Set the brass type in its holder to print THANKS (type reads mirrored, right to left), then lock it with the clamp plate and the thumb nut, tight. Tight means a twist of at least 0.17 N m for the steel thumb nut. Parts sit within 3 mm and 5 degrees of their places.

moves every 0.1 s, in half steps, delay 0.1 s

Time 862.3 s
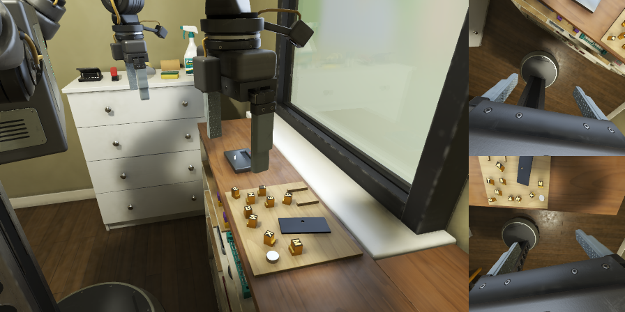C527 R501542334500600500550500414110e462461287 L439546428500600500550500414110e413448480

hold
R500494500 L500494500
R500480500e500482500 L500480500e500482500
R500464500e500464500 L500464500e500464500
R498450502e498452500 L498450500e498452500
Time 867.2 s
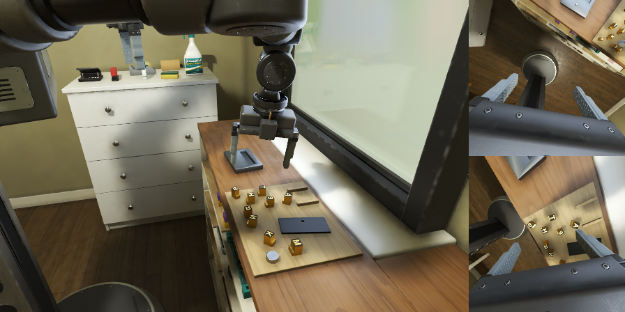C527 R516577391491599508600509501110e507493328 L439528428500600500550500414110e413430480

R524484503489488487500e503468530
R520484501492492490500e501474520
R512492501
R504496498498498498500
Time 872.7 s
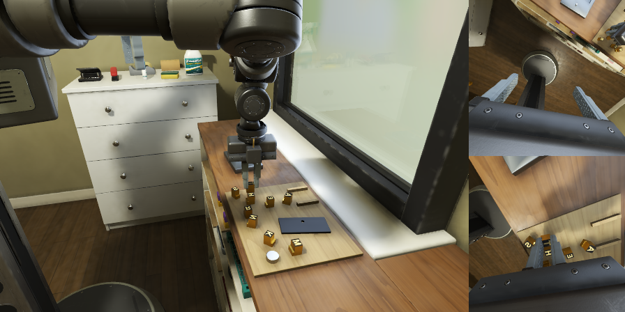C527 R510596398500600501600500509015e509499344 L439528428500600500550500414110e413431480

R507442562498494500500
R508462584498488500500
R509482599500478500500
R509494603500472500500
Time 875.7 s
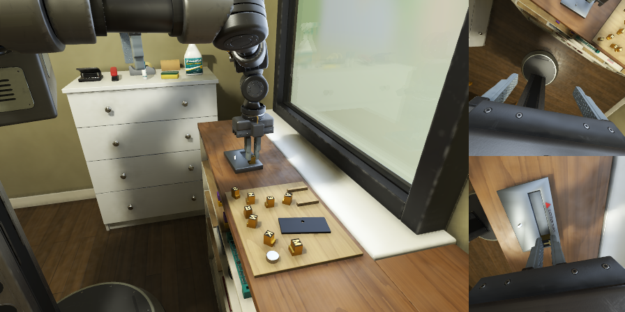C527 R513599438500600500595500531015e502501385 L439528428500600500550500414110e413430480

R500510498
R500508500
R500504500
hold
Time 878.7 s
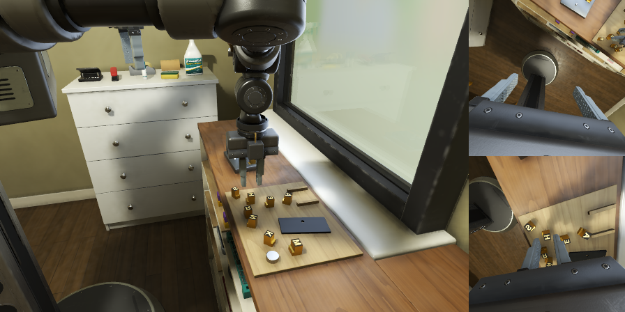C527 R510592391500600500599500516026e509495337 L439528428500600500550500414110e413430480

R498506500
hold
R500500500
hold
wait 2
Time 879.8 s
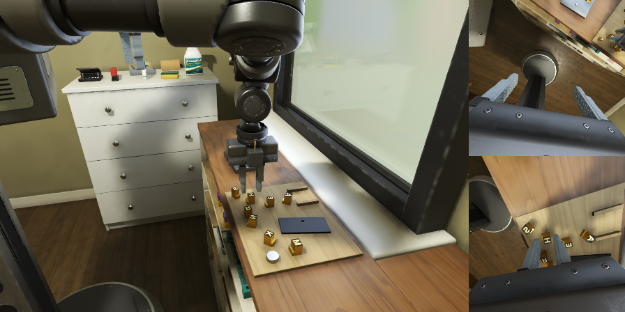C527 R510597391500600500599500516026e509498338 L439528428500600500550500414110e413430480

R500514500
R500508500
hold
hold
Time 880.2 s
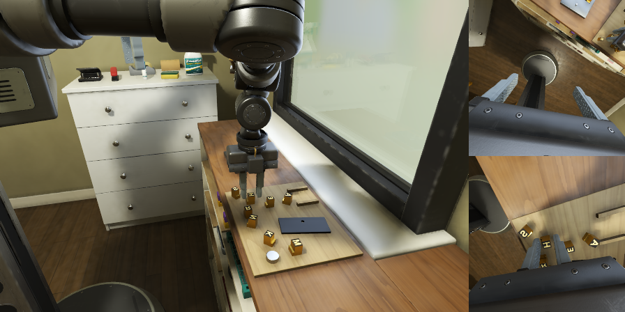C527 R510600391500600500599500516026e509500339 L439528428500600500550500414110e413430480

R500500500
R500500500500500500483
hold
hold
hold
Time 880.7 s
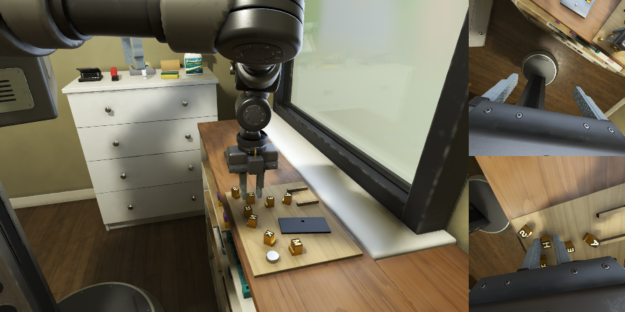C527 R510601391500600500599500516024e509500339 L439528428500600500550500414110e413430480

hold
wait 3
R500484500
R500466502
R499444516
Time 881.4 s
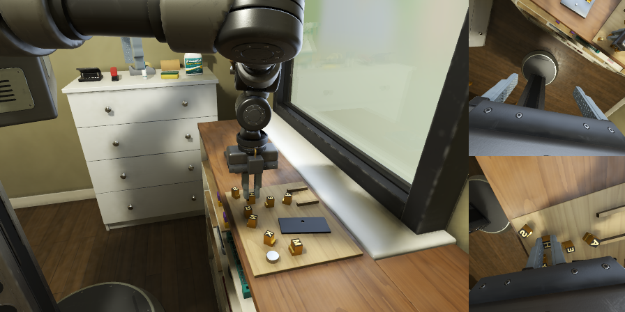C527 R510600391500600500599500516015e509499338 L439528428500600500550500414110e413431480

R498434534
R499442564500496500500
R500464586500494500500
R501482600500490500500e500486596
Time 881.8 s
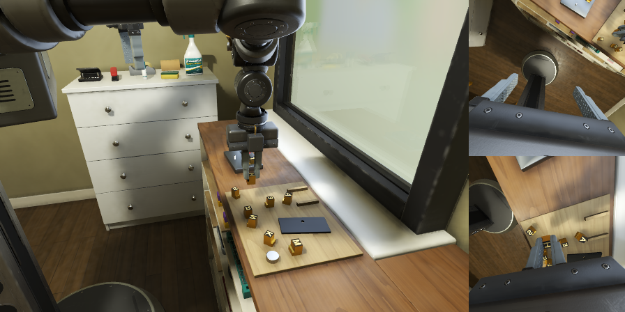C527 R510589395500600500599500516015e509493343 L439528428500600500550500414110e413430480

R503492602500488500500e495490600
R503496604500486500500
R503500602500486500500
R503504602500488498500
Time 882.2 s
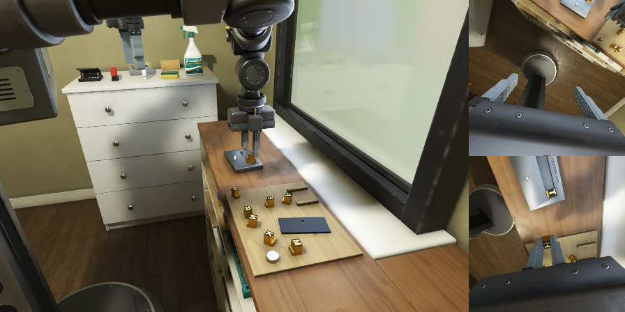C527 R511586418499600500597501525015e508491363 L439528428500600500550500414110e413430480

R503508598500492498500
R502518582
R503524560502498500500
R502528534
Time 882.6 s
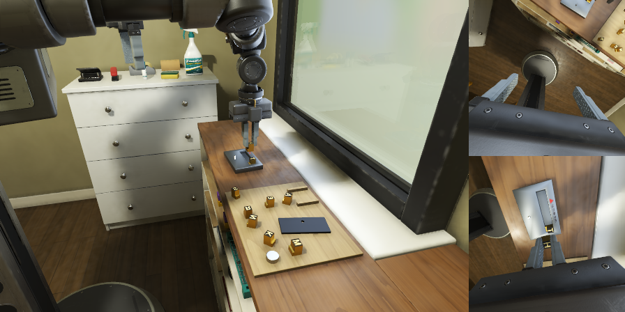C527 R511587438500600499595500531015e503494383 L439528428500600500550500414110e413430480

R501526512
R500520502
R498510500
hold
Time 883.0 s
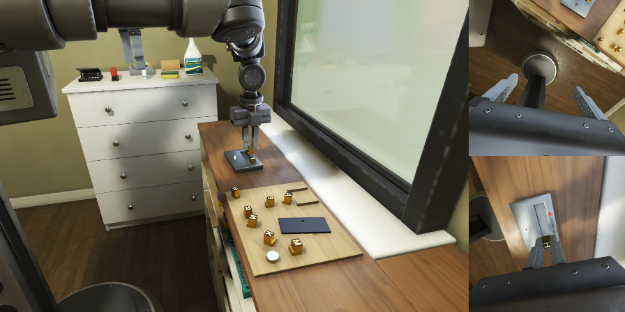C527 R511593442500600500595500531015e501498388 L439528428500600500550500414110e413430480

R500500500
R500500500
hold
hold
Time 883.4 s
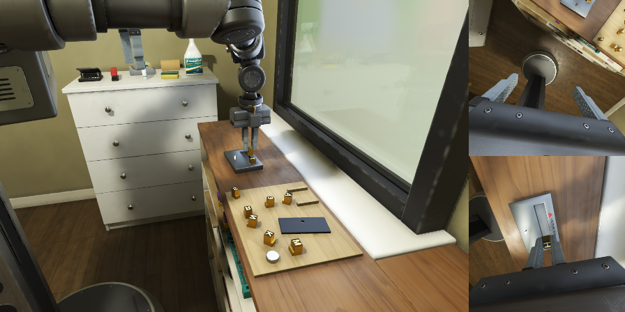C527 R511593443500600500595500531015e501498388 L439528428500600500550500414110e413430480

R500500500
R500504500
R502508500
R502512500
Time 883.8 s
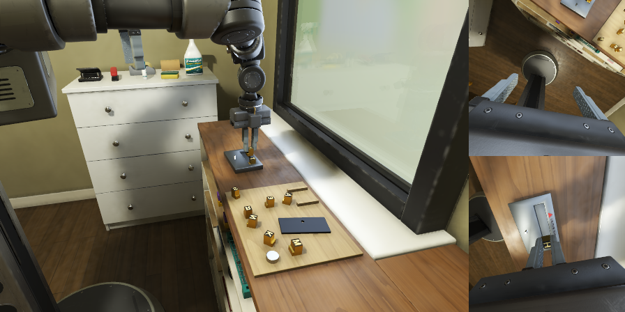C527 R511594443500600500595500531015e501499388 L439528428500600500550500414110e413430480

R500512500
R498512498
R500510498
R500510498
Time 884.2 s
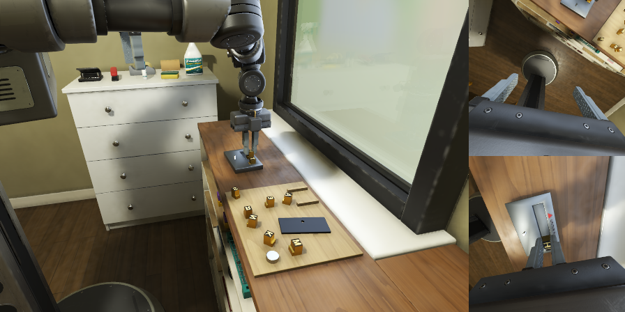C527 R512597442500600500595500531015e501500388 L439528428500600500550500414110e413430480

R500508500
R500508500
R500508500
R500508498
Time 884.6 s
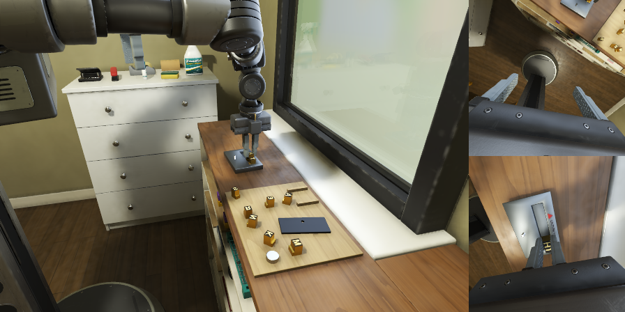C527 R512598442500600500595500531015e501502388 L439528428500600500550500414110e413430480

R500510496
R500510496
R500508498
R500504500
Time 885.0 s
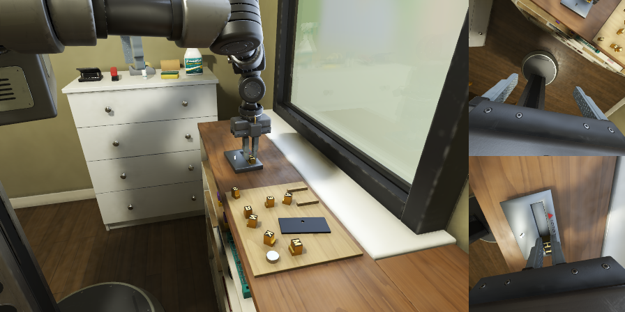C527 R512600442500600500595500531015e501503388 L439528428500600500550500414110e413430480

hold
hold
R500502500500500500514
R500502500500500500509
hold
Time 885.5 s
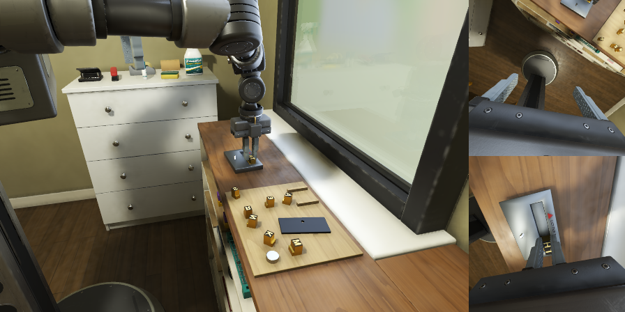C527 R512601442500600500595500531015e501503388 L439528428500600500550500414110e413430480

hold
hold
R500490500e502486504
R500476500
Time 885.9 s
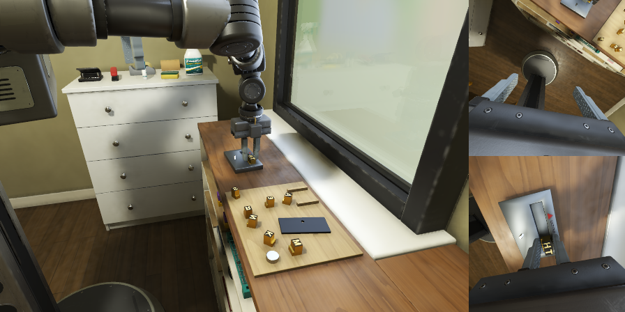C527 R512601442500600500595500531024e500504388 L439528428500600500550500414110e413430480

R502452492
R507434480500500500505
R520434453500510500500
R532452421500524500500
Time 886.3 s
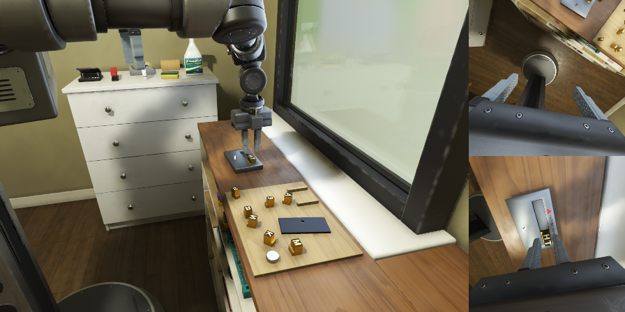C527 R513592440500600500595500531024e502497385 L439528428500600500550500414110e413430480

R541474400500542500497
R543490392500558502500
R545498392500570502500e519500399
R545502394500572500500
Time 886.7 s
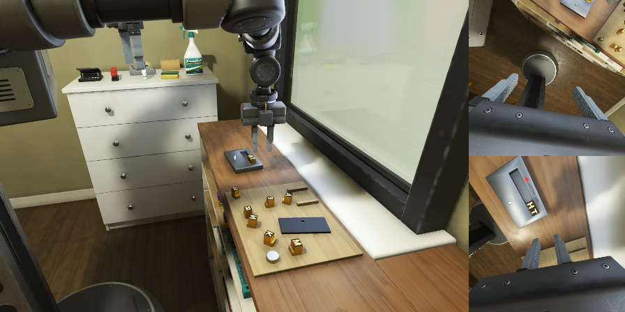C527 R520585422500600500600500504026e508493367 L439528428500600500550500414110e413430480

R543504396498564500500
R539508396498550500500
R536514412500530500500
R527524433500512500500
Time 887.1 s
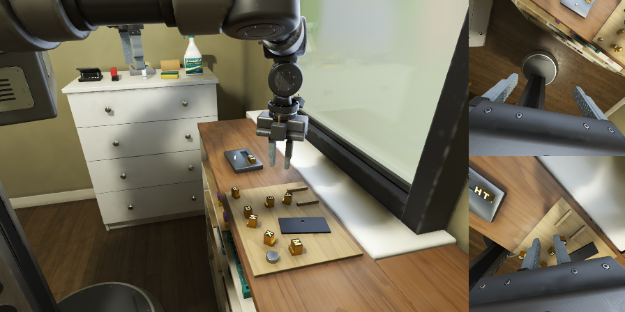C527 R529586400500600500592500460026e510494347 L439528428500600500550500414110e413430480

R518530459
R507528480
R500520496
R498514500
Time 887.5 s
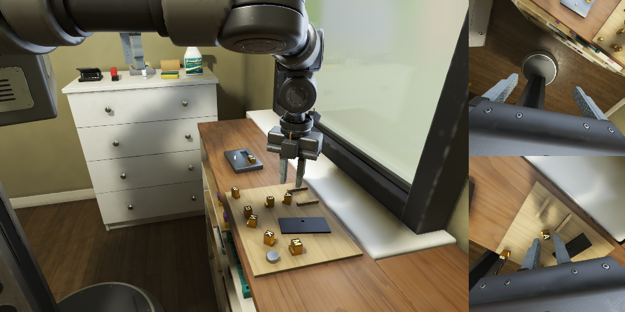C527 R534592390500600500589500455026e509498340 L439528428500600500550500414110e413430480

hold
hold
hold
hold
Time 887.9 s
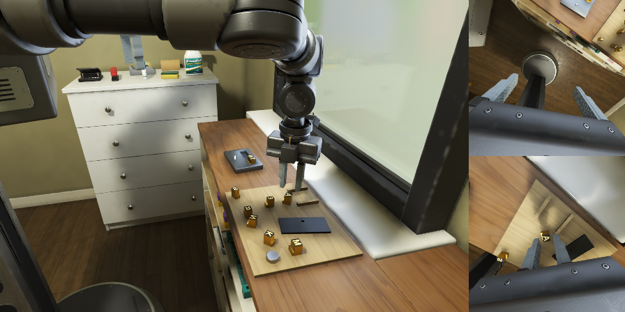C527 R533594390500600500589500455026e509499340 L439528428500600500550500414110e413430480

hold
R498508502500498500500
R498518502500496500500
R498526502500496500500e502508510
R498528500
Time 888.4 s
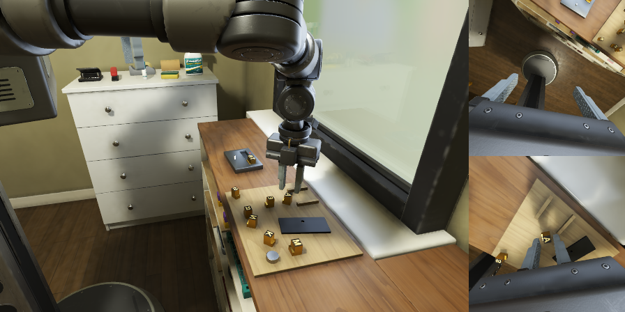C527 R533596390500600500590500457026e509500341 L439528428500600500550500414110e413430480

R498522500
R500516500
R500508500
R500506500
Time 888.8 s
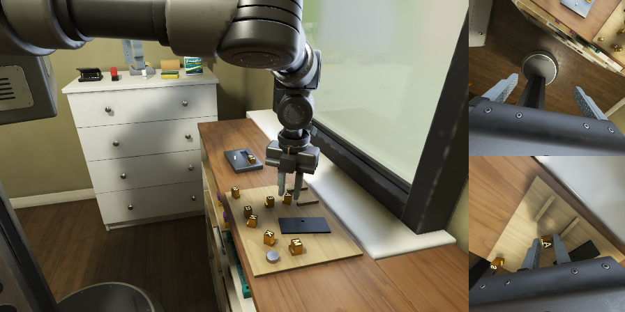C527 R533600390500600500590500457026e509502342 L439528428500600500550500414110e414430480

hold
hold
hold
R498500500500498500483
hold
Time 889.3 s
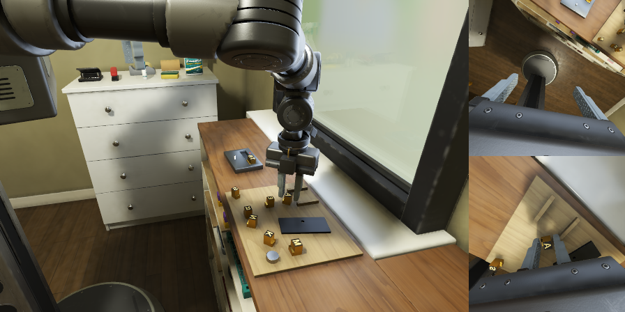C527 R533601390500600500590500457026e509503342 L439528428500600500550500414110e414430480

R500498500500500500500
R500498500
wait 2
R500484500
R498466502
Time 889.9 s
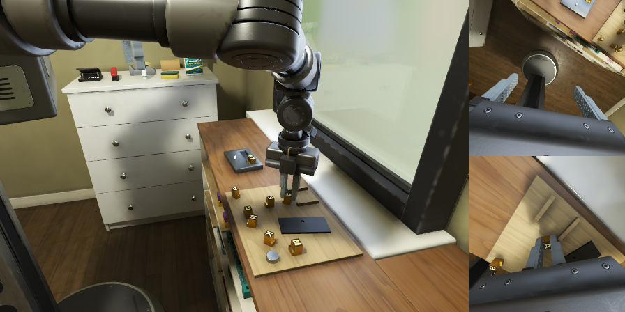C527 R533601390500600500591500458015e509502342 L439528428500600500550500414110e414430480

R495444514
R486432533500498500500
R473440567500486500500
R459460600500470500500e500476578
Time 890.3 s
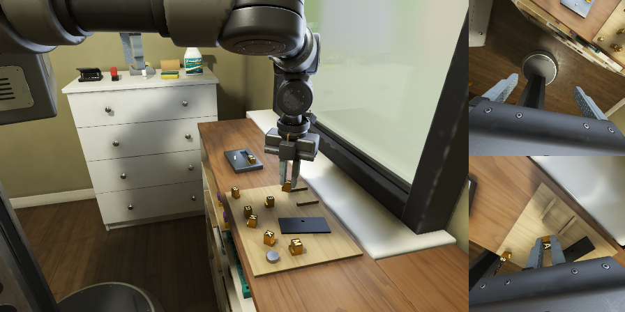C527 R532591393500600500591500458015e509497342 L439528428500600500550500414110e414430480

R452482620498452502500e497482608
R452494622498438500500e491486614
R452498622500432500500e483490615
R452500618502432500500
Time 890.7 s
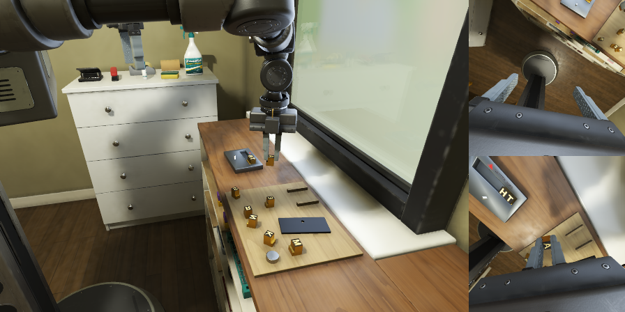C527 R523586415500600499599500488015e509493361 L439528428500600500551500414110e413430480

R455504610502444500500
R459508602502458500500
R468518581500478500500
R477526559
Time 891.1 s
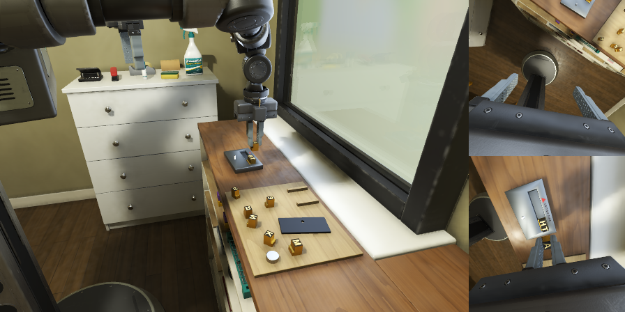C527 R514586438500600500596500528015e503493383 L439528428500600500550500414110e414430480

R489528532
R495524512
R500518502
R500510500
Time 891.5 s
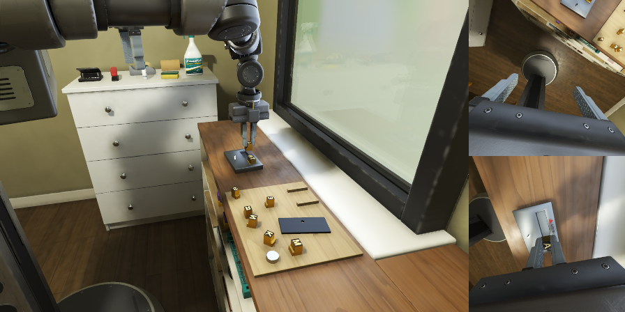C527 R510592446500600500595500531015e499498392 L439528428500600500550500414110e414430480

R500504500
hold
hold
R500498500
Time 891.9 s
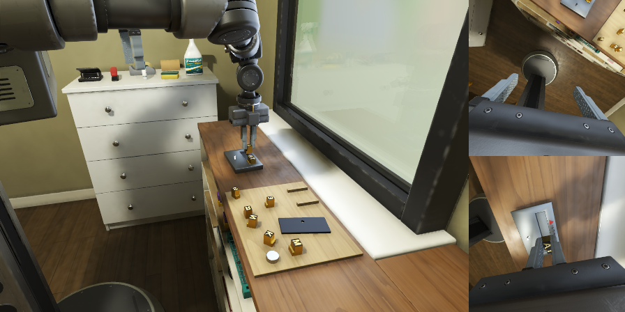C527 R510594446500600500595500531015e499499392 L439528428500600500550500414110e414430480

hold
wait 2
R498500500
R498504500
R498510500
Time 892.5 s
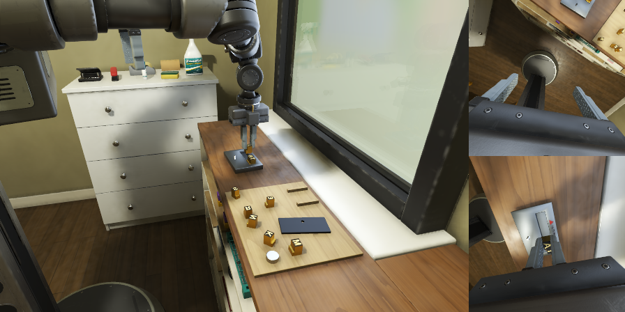C527 R510593447500600500595500531015e499499392 L439528428500600500550500414110e414430480

R500512500
R500512500
R500512500
R500512500
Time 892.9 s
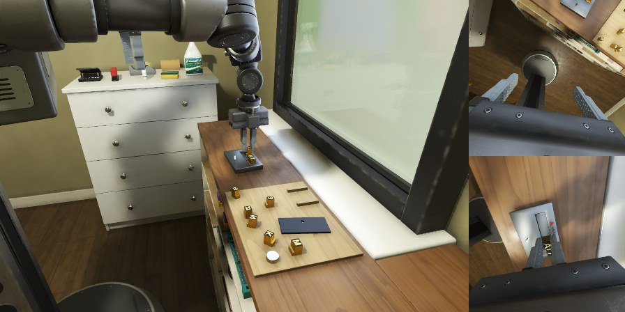C527 R510596447500600500595500531015e499500392 L439528428500600500550500414110e414430480

R500510498
R500508498
R500506500
R500506500
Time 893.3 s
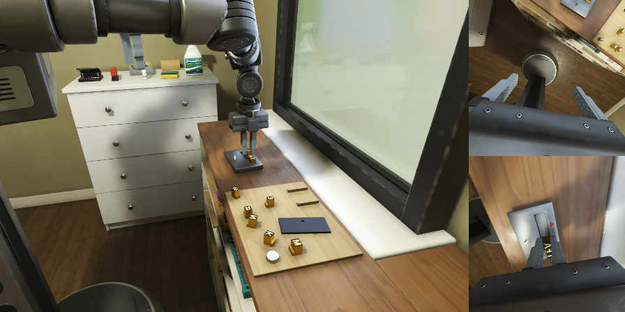C527 R510598446500600500595500531015e499502393 L439528428500600500550500414110e414430480

R500508498
R500510496
R502514496
R502510498
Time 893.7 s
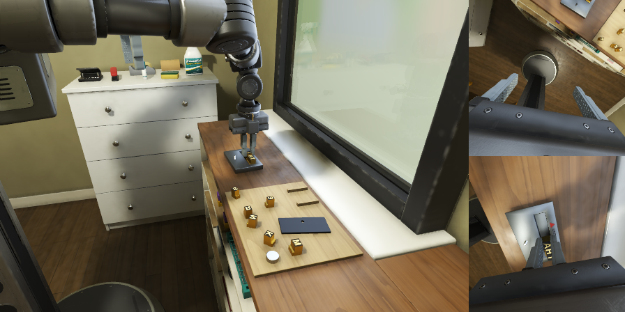C527 R510600446500600500595500531015e498503393 L439528428500600500550500414110e414430480

hold
R500502500
hold
hold
R500502500500500500515
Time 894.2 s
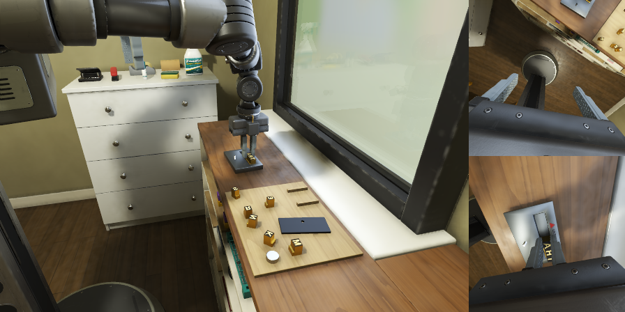C527 R510601446500600500595500531015e498504393 L439528428500600500550500414110e414430480

R500502500500500500509
hold
hold
hold
